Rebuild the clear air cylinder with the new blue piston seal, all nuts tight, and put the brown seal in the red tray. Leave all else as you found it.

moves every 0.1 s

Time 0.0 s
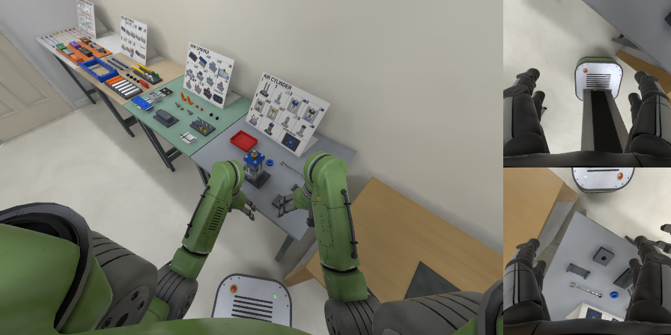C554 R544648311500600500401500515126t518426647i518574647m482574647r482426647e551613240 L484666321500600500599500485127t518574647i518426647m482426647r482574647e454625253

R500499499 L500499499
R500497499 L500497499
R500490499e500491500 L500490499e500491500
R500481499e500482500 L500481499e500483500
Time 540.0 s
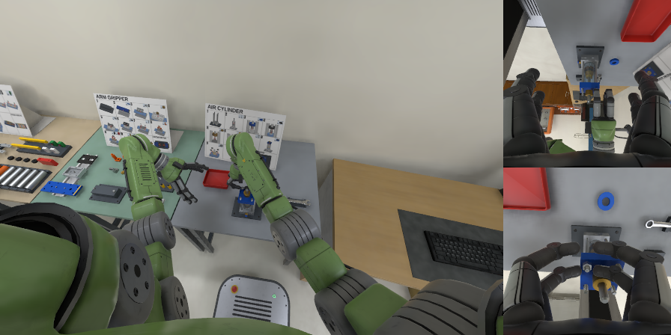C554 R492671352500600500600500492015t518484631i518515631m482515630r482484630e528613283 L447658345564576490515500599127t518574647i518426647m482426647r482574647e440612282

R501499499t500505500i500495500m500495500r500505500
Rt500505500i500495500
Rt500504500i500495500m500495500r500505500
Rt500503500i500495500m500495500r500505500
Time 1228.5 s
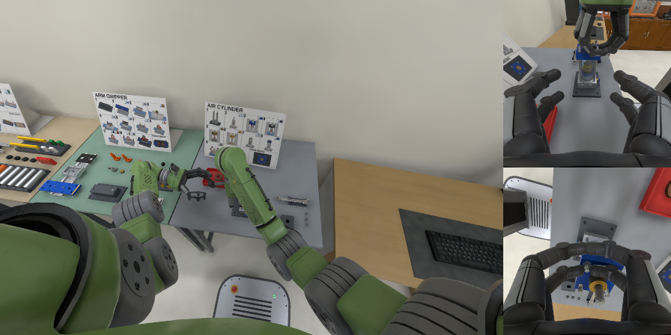C554 R486669335500600500489500599000t518495629i518504629m482511631r482488631e526631274 L453666348595526485485500401073t518544647i518456647m482457647r482544646e428614297

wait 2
Rt500511491i500481484m500476481r500525481
Rt500500498i500497496m500491493r500510493
Rt500491502i500510501m500503499r500498499
Rt500491502i500512502m500505499r500496499
Ri500510502m500505500
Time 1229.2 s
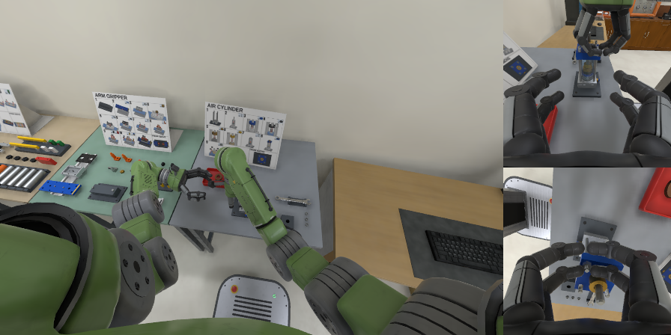C554 R486669335500600500489500599006t519488630i518510629m482512630r482487630e526631274 L453666348595526485485500401073t518544647i518456647m482457647r482544646e428614297

hold
Rm500501500
R502500498500497500500
R502500496500480500500
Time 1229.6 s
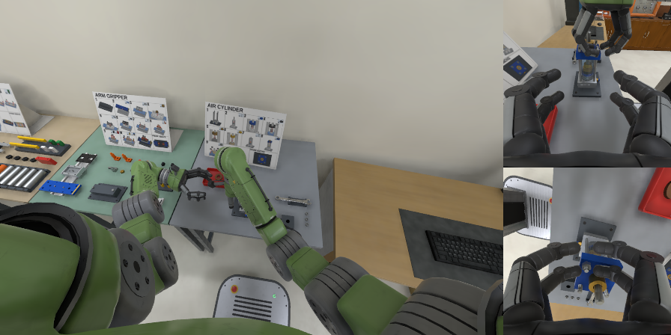C554 R486669335500600500489500599014t519485631i518515630m482516630r482484630e527632274 L454666348595526485485500401073t518544647i518456647m482457647r482544646e428614297

R503499493500463500500
R504499492500453500500r500501500
R505499492500451500500
R506500493500451500500
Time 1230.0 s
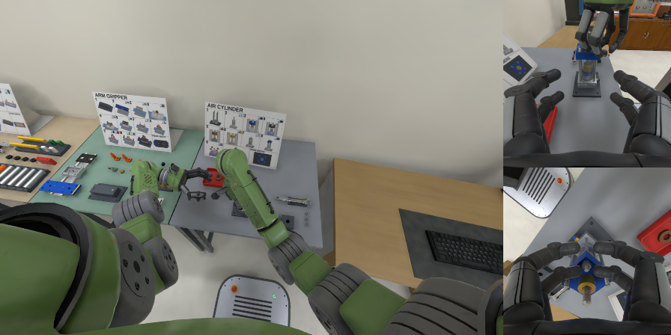C554 R487669333500600500441499580015t519485631i518515630m482516630r482484630e528632272 L454666348595526485485500401073t518544647i518456647m482457647r482544646e428614297

R507500495500455500500
R505499497500471500500
hold
hold
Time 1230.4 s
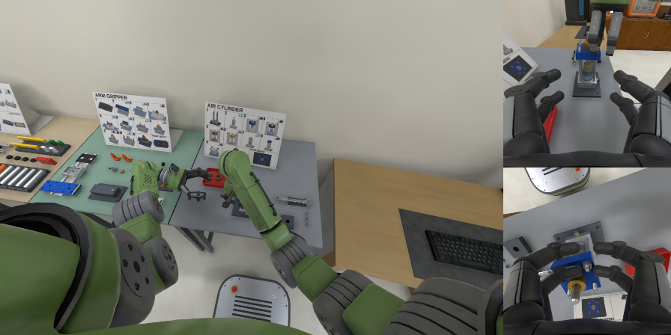C554 R488669332499600500408499540015t519485631i518515630m482516630r482485630e529632271 L454666348595526485485500401073t518544647i518456647m482457647r482544646e428614297

hold
Rt500505500i500495500m500495500r500505500
R501499498500500500500
Ri500495500
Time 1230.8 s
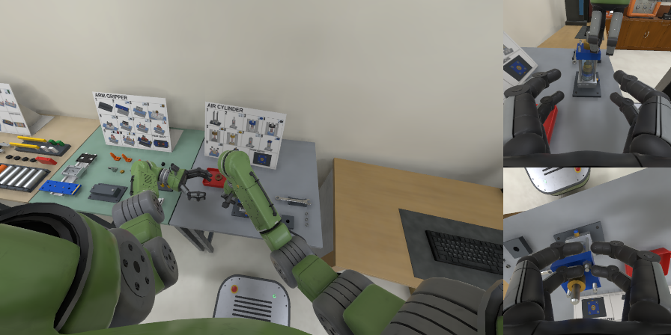C554 R489669331500600500408500540007t519489631i518512631m482512630r482488631e529632271 L454666348595526485485500401073t518544647i518456647m482457647r482544646e428614297

Rt500504500i500495500m500495500r500500501
Ri500495500m500495500r500499500
Rt500504500i500495500m500501500
Rt500504500i500496500m500501500
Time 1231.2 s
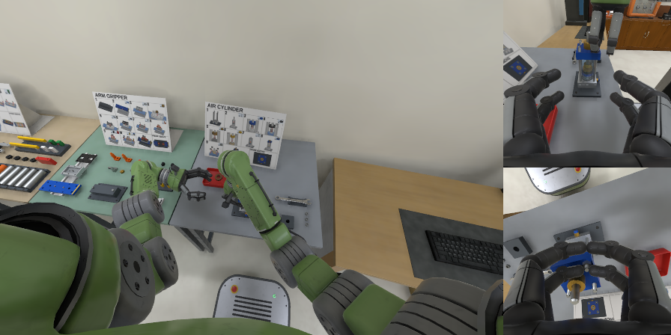C554 R488669331500600500408500540000t519493631i518507631m482510631r482487631e529632271 L454666348595526485485500401073t518544647i518456647m482457647r482544646e428614297

Rt500501499i500497498m500496498r500504498
Rt500507494i500487491m500485492r500515492
Rt500514488i500477482m500475483r500525483
Rt500519483i500472474m500469474r500531474
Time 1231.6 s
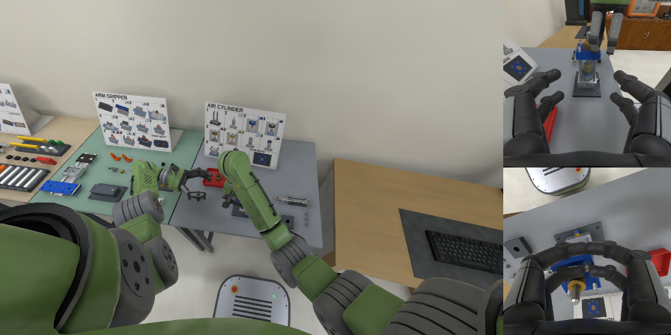C554 R488669331500600500408500540000t519494629i518504629m482509630r482488631e529632271 L454666348595526485485500401073t518544647i518456647m482457647r482544646e428614297

Rt500519485i500473476
R499499500500510500500
R497499501500529500500
R496499503500543500500
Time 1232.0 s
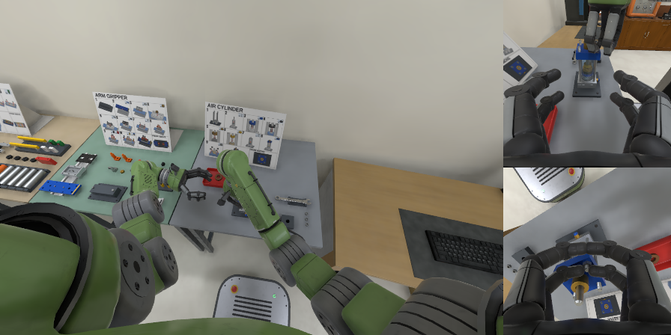C554 R487669332500600500422500562000t519495629i518505629m482509631r482488631e528632271 L454666348595526485485500401073t518544647i518456647m482457647r482544646e428614297

R496500505500548500500t500518485
R497500506501549500500
R498500506501549500500
R499499505500539501500r500532473
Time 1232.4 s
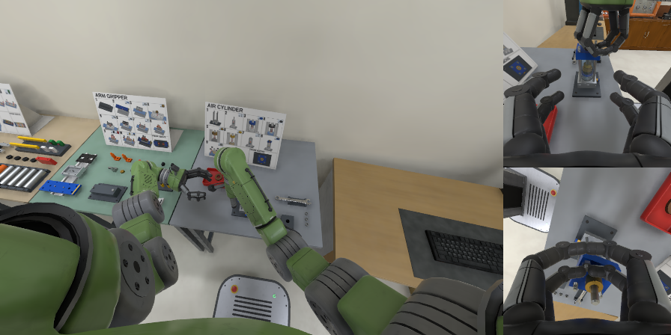C554 R486669335501600500479500598000t519495629i518504629m482508631r482491629e526631274 L453666348595526485485500401073t518544647i518456647m482457647r482544646e428614297

R500500502500520501500r500528477
hold
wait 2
Rt499512491i500480484m500477482r500522485
Rt499500498i500497496m500493494r500507496
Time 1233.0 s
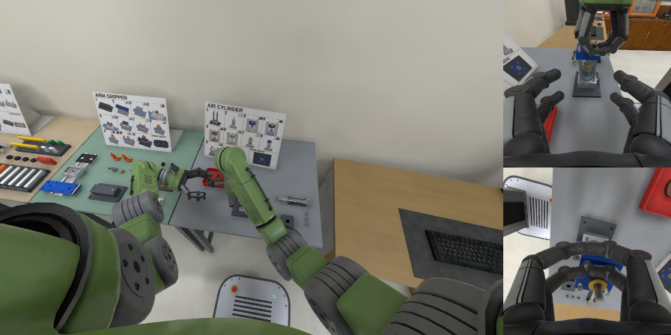C554 R486669336500600500489500599000t519495629i518504629m482508631r482491629e526631275 L453666348595526485485500401073t518544647i518456647m482457647r482544646e428614297

Rt500491502i500509501m500506500r500495501
Rt500490502i500511502m500508500r500493502
Rm500509501r500493502
Rm500505501r500495502
